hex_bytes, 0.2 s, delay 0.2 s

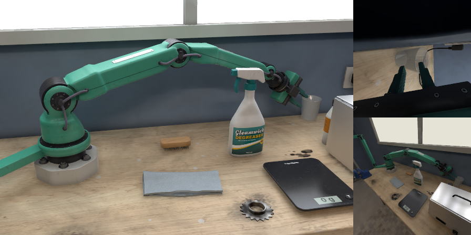R 454 441 1216, 74 59 33, 53 -81 25, 30. Camera 522, 0 39 92, 100 0 0

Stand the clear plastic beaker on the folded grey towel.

800800800800800800BA8
